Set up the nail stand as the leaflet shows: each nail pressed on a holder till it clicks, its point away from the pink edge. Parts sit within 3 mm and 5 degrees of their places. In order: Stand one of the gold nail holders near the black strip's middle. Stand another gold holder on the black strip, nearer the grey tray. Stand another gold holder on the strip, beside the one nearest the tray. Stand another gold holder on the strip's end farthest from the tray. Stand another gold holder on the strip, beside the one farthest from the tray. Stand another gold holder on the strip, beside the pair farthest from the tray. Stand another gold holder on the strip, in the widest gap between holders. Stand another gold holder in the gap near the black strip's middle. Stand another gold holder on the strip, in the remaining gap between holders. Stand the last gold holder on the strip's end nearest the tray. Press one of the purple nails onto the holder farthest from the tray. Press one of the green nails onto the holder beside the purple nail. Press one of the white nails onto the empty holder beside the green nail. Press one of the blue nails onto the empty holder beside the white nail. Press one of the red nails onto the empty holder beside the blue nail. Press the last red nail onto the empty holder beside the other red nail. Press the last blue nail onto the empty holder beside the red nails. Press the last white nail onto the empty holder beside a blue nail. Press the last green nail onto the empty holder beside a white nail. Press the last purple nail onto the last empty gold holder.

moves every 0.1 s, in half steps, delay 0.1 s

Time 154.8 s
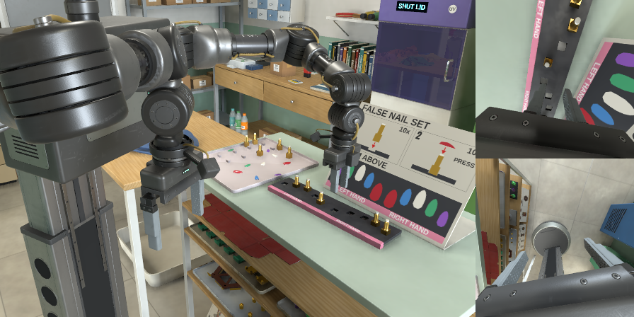C524 R476598408500600500452500412110e463520350 L571639526501600500575499567034e544545573

L423500618500496502500
L435502625500496500500
L450500632500496500500
L464498633
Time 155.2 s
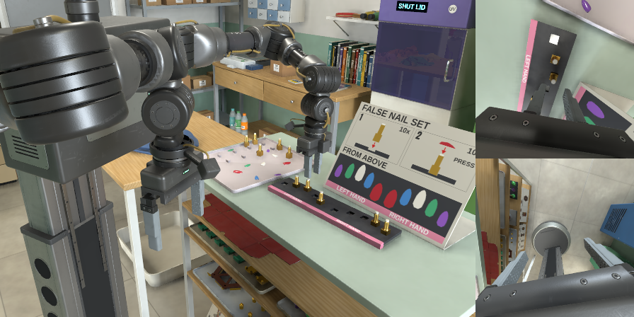C524 R476598408500600500452500412110e463520350 L556639550500600500573500569034e527545596

L476498636500496502500
L484500637
L488500635500496500500e422498543
L486500637502496500500e429500536
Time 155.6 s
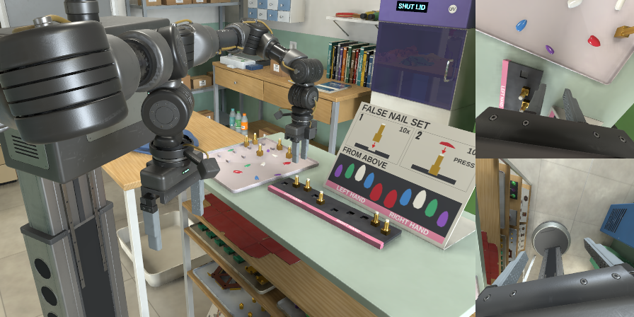C524 R476598408500600500452500412110e463520350 L551639577500600499571501570034e508543611

L488502633502496500500e440504525
L489504626500496500500
L491508606500496500500
L493510582502496500500
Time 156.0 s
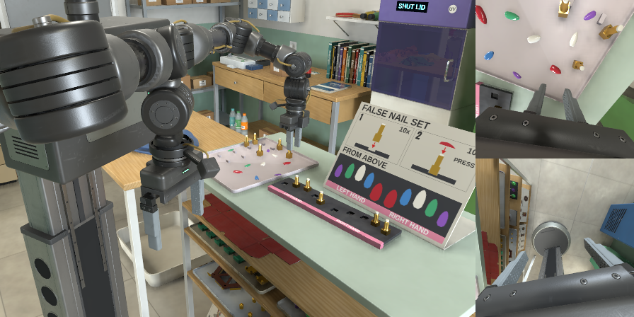C524 R476598408500600500452500412110e463520350 L549640604500600499569501572034e496544617

L497510554
L497510532
L499506514
hold
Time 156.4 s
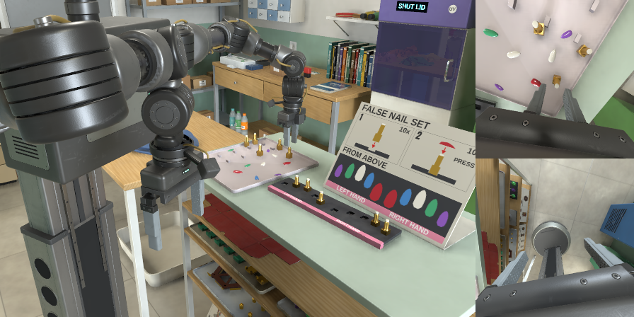C524 R476598408500600500452500412110e463520350 L548642617499600500568501573034e494543618

hold
hold
hold
L498518500500498500500
L498536500
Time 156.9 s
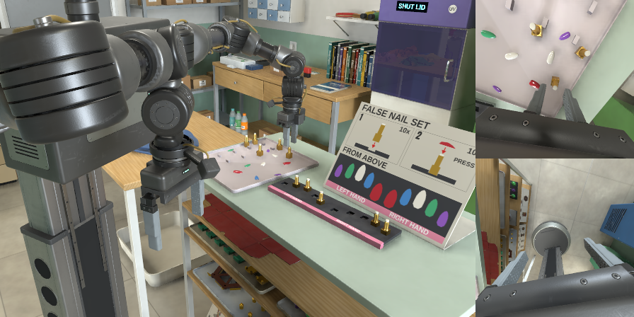C524 R476598408500600500452500412110e463520350 L548642617499600500568500573034e494543618

L498546500
L500544502
L500534502
L500520500
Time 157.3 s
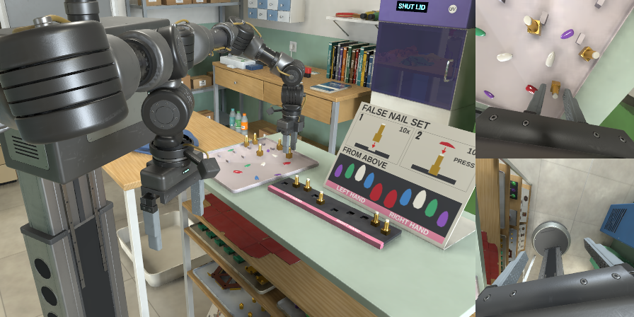C524 R476598408500600500452500412110e463520350 L547650617499600500567501574034e498544616

L500508500500500498500
hold
hold
L500500500500500500475
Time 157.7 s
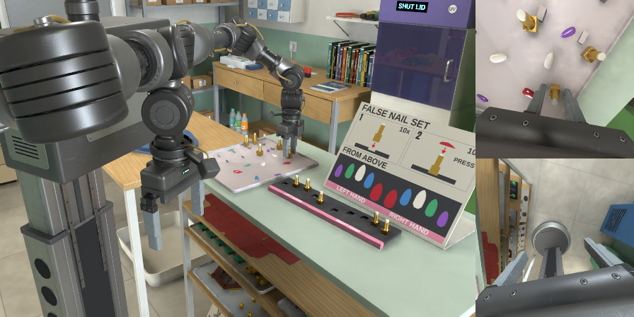C524 R476598408500600500452500412110e463520350 L547653618500600500567500574034e499544616

hold
L500500498
hold
hold
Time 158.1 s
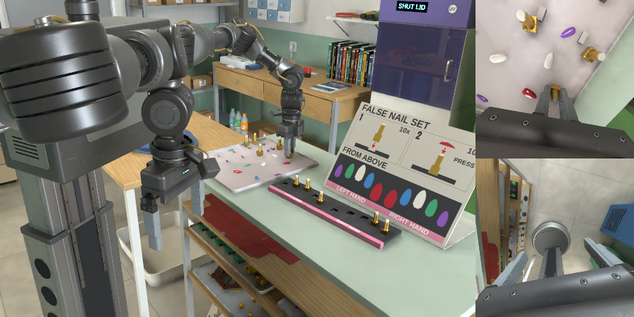C524 R477598408500600500452500412110e463520350 L547653618500600500567500574017e500544616

hold
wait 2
L500484500
L501464494
L503442466
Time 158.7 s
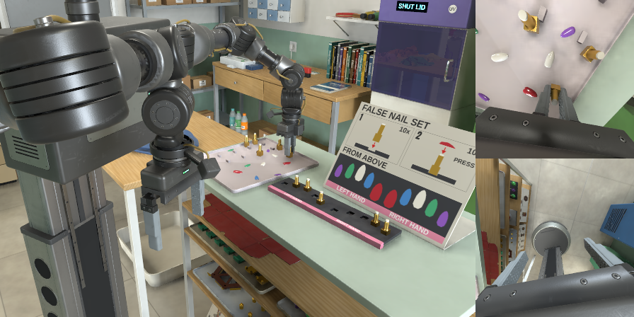C524 R477598408500600500452500412110e463520350 L548651617500600500567500574017e499544616

L506430434500502500500
L513436401e502500500
L517456381500504502500e525504488
L520478367500504502500e550506476
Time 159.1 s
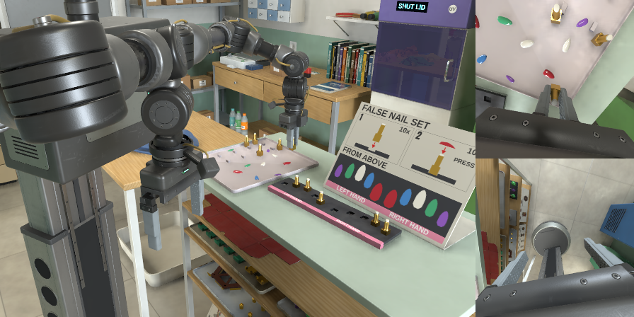C524 R476598408500600500452500412110e463520350 L549639603501600500568499573017e495543617

L520490365500504502500
L518496367498504500500
L520498365498504500500
L526498366498504500500
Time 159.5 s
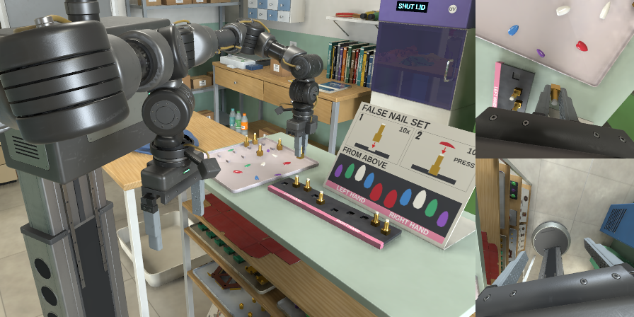C524 R477598408500600500452500412110e463520350 L553637576500600500570500571017e507544612

L534498368500504500500
L546498372500506500500
L555500378
L565500381498504500500e591494400
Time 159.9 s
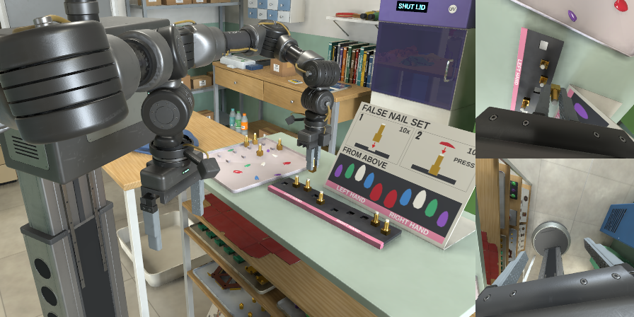C524 R476598408500600500452500412110e463520350 L560637550500600501572500569017e526544597

L570500388498504500500e582494395
L576500388500504500500
L576506390500504500500
L574514396500504498500
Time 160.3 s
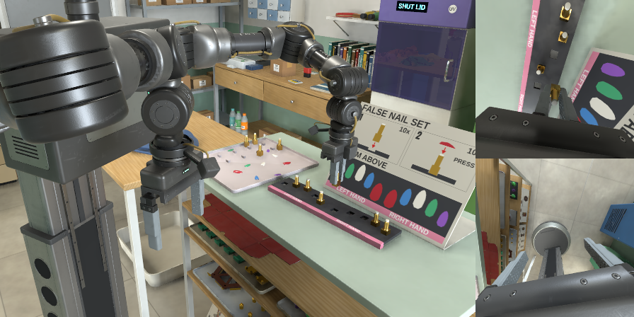C524 R476598408500600500452500412110e463520350 L574637527499600500574501567017e542544576

L568522408500504498500
L555532427500504498500
L539538449500504498500
L523534472
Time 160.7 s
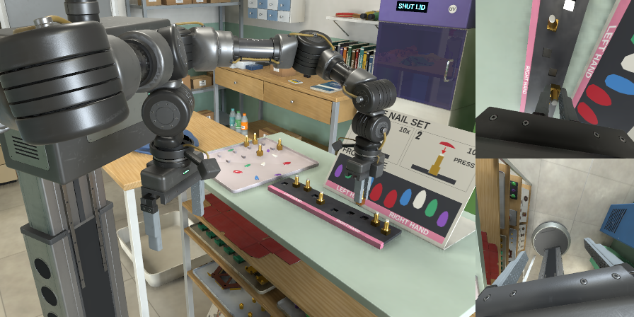C524 R477598408500600500452500412110e463520350 L587642509499600500576500565017e551547553

L509526491
L502514500
L500506502498502500500
hold
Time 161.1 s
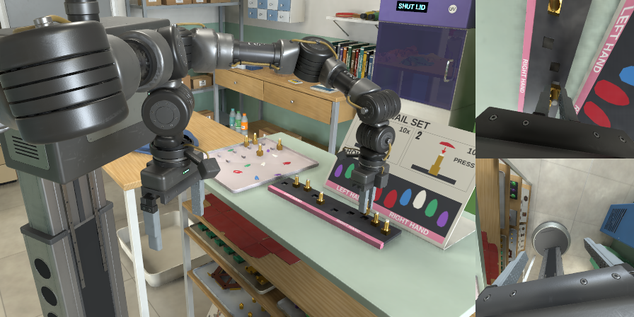C524 R476598408500600500452500412110e463520350 L589647506500600500576500565017e552551547

L500498500500500500500
hold
hold
L500508502
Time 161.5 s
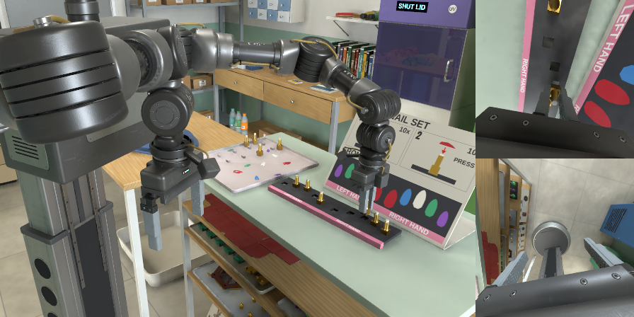C524 R476598408500600500452500412110e463520350 L589647506500600500577500564017e552551547

L500516502
L500522502
L500520500
L498518500
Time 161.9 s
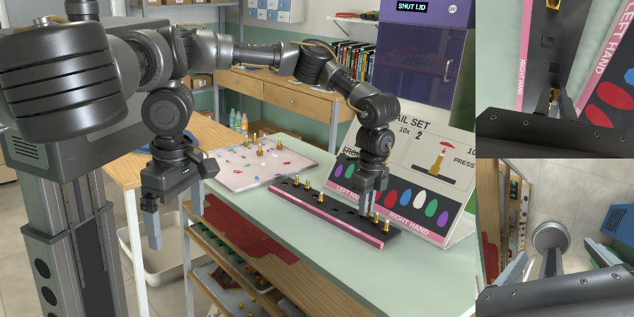C524 R476598408500600500452500412110e463520350 L589650507500600500577500564017e552552546

L500512500
L500508500
hold
hold
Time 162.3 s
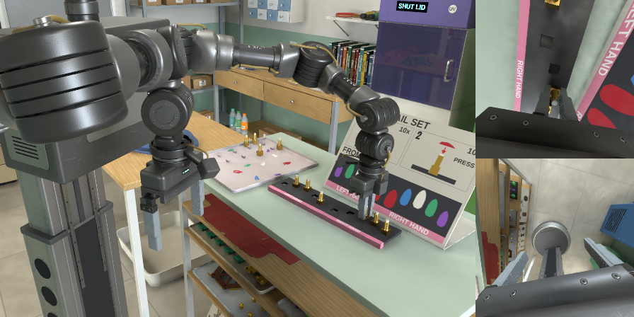C524 R476598408500600500452500412110e463520350 L589652507500600500577500564017e552554546

hold
L498502500500500500514
L498502500500500500511
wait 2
L500490502e502486500
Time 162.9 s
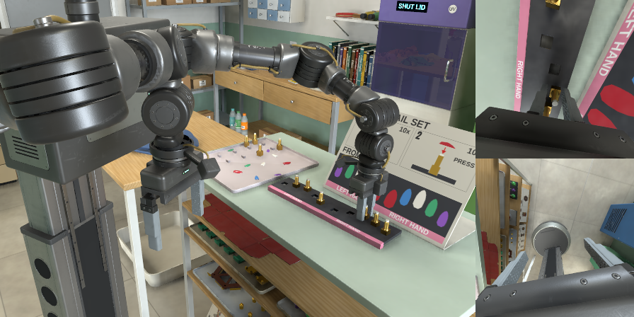C524 R476598408500600500452500412110e463520350 L589653507500600500577500564028e552554546

L497474506
L484454525
L459444557500498500500
L438446587500496500506
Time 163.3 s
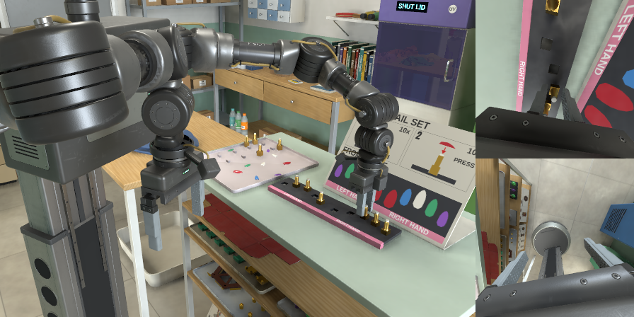C524 R477598408500600500452500412110e463520350 L588648508500600500577500564028e552550549

L424462606500494502500
L420478613500494502500
L419490615500494502500
L419496615500494500500
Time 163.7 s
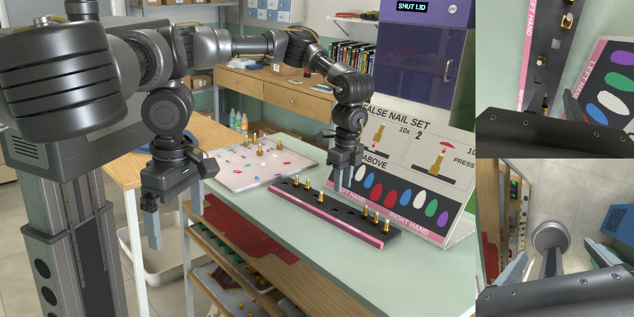C524 R476598408500600500452500412110e463520350 L574640528500600500574500567034e543546574

L418498613
L417500615500494502500
L417500619500494502500
L421502621500494502500
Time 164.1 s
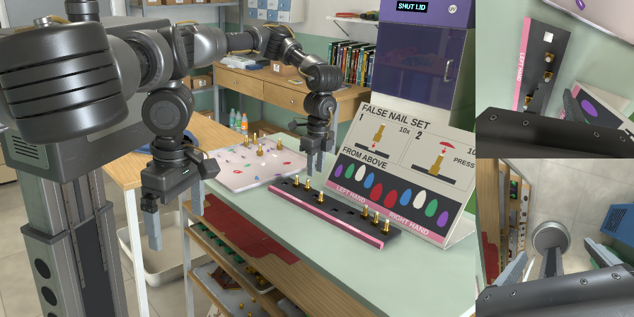C524 R476598408500600500452500412110e463520350 L558639551500600500572500569034e527545597

L427500620500494500500
L431500622500494500500e380494568
L435500623500494500500e380498558
L434502627e381500548
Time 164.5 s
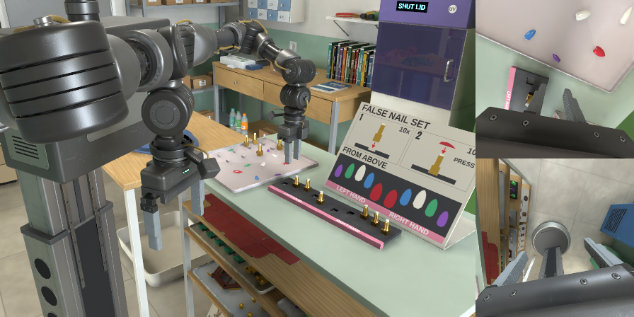C524 R476598408500600500452500412110e463520350 L543639576500600500569500572034e504543614

L434500627502494500500e390498536
L437502625502494500500
L439504617500494500500
L446506610500494500500
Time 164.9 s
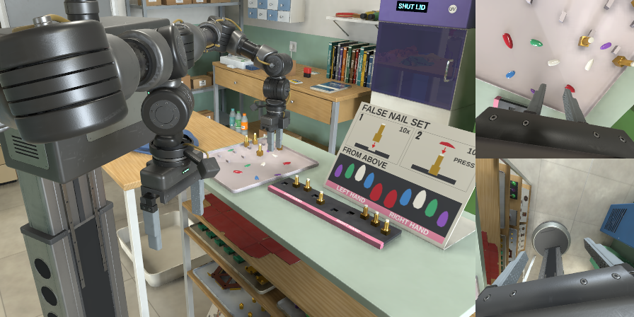C524 R476598408500600500452500412110e463520350 L531639602500600500566500575034e481543622

L456506588
L468510563502496500500e468500503
L480512540502496500500e482506502
L490510519
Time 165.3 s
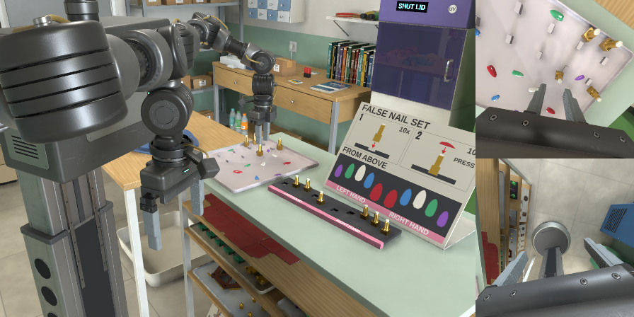C524 R476598408500600500452500412110e463520350 L521641621500600500564500577034e469541624

hold
hold
hold
hold
L500518500
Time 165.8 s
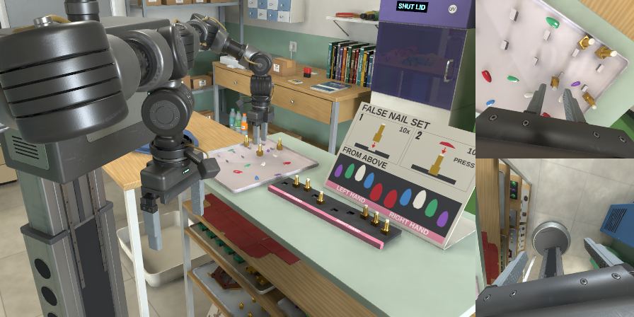C524 R476598408500600500452500412110e463520350 L520642623500600500563500578034e468542624

L500536500500502500500
L500544500
L500542500
L500532498
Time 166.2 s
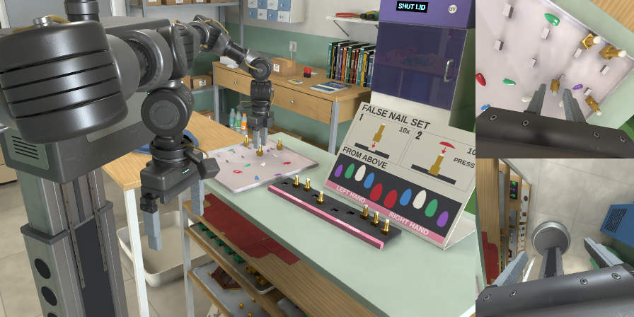C524 R476598408500600500452500412110e463520350 L520648623500600500563500577034e470543624

L500520498
L498510500
hold
hold
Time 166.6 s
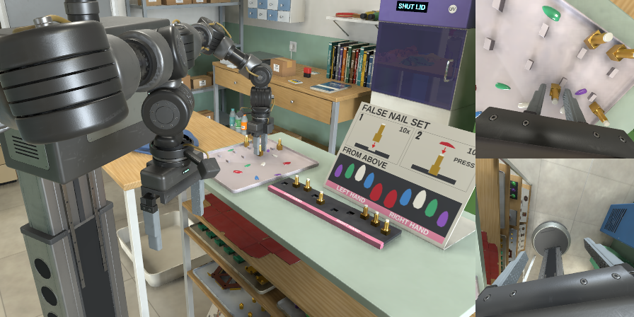C524 R476598408500600500452500412110e463520350 L520653623500600500563500577034e472545624

L500498500500500500475
hold
L500500500
hold
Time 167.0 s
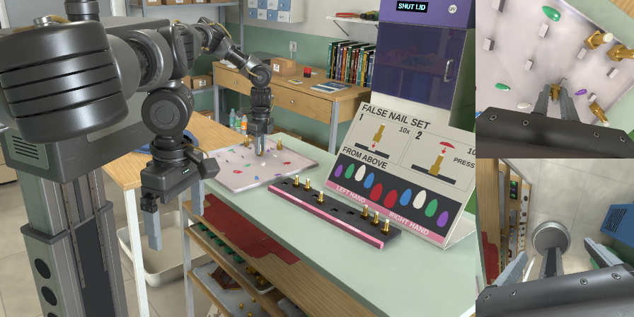C524 R476598408500600500452500412110e463520350 L520653623500600500564500577018e472545623

hold
hold
L500484498
L505464492
L515440467500502500500e492488503
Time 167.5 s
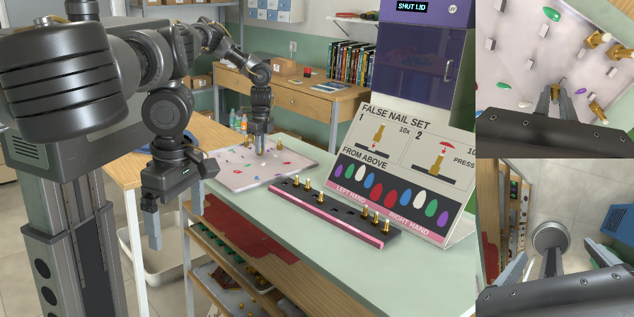C524 R477598408500600500452500412110e463520350 L520651623500600500564500577017e472545624

L530430436
L545438406500504500500
L554458386500506502500
L559478377500506502500
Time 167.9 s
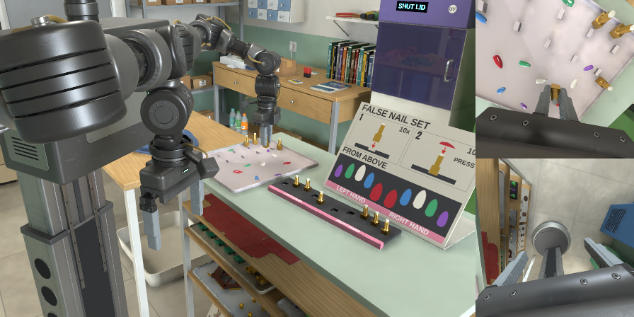C524 R476598408500600500452500412110e463520350 L526639609500600500565500576017e473542623

L562490373498506500500
L560496373498506500500
L559498375500506500500
L562498373500506500500
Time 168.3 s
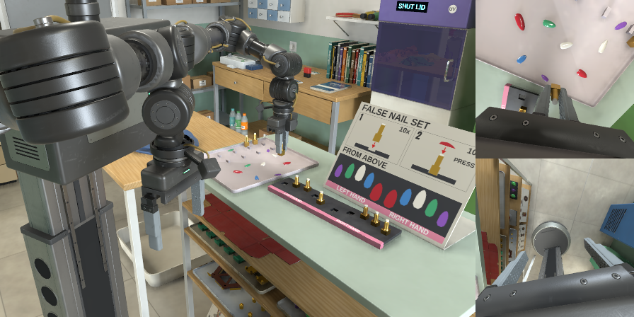C524 R477598408500600500452500412110e463520350 L538637584500600500568500573017e492543619

L563500375
L565500375498506500500e617504426
L565498379500506500500e614498416
L569498380500506500500
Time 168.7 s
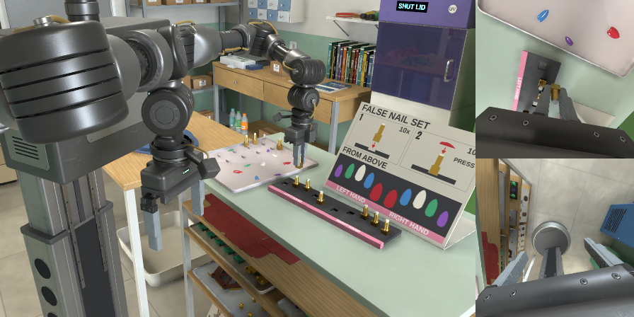C524 R477598408500600500452500412110e463520350 L551637558500600500571500570017e516544606

L573498378500506500500
L575500380
L579506385500506498500
L576514392500506498500
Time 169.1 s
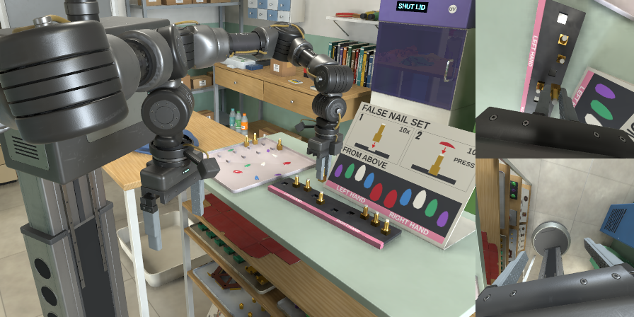C524 R476598408500600500452500412110e463520350 L566637534499600500573500568017e537544585

L571520402498506498500e558506391
L557530421498504500500e543512405
L543538446500504498500
L523538472500504498500
